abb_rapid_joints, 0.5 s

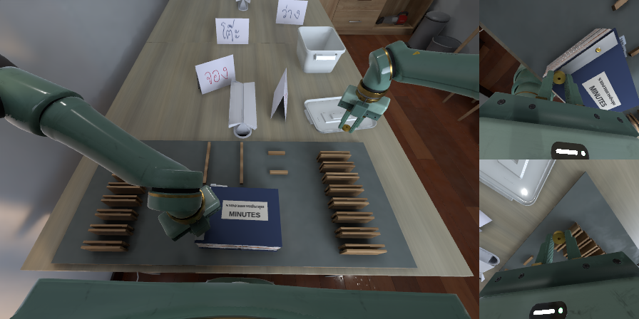R joints 98 37 -115 63 -101 81 -148, 593 -326 879, 0 0 -100, -53 -85 0, 23. L joints 98 25 -122 136 -138 81 -49, 274 103 857, 1 0 -100, 63 -78 0, 22. Torso joints 318. Base. Head 2 56. Camera 145 3 1342, 56 2 -83, 3 -100 0
T_ROB_R: MoveAbsJ [98.3,37.1,-114.7,63.2,-101.1,81.1,-147.5], vmax, fine, tool0;
T_ROB_R: g_MoveTo 23.1;
T_ROB_L: MoveAbsJ [97.8,25.4,-121.9,136.0,-137.7,81.1,-48.7], vmax, fine, tool0;
T_ROB_L: g_MoveTo 22.4;
Set_torso [318.3];
Set_base [0.0,0.0,0.0];
Set_head [1.8,56.1];

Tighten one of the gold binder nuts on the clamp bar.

T_ROB_R: MoveAbsJ [98.3,37.2,-114.7,63.2,-101.1,81.1,-147.5], vmax, fine, tool0;
T_ROB_R: g_MoveTo 0.0;
T_ROB_L: MoveAbsJ [103.2,22.0,-127.1,136.3,-134.6,74.0,-72.7], vmax, fine, tool0;
T_ROB_L: g_MoveTo 0.0;
Set_base [-0.1,0.1,0.0];
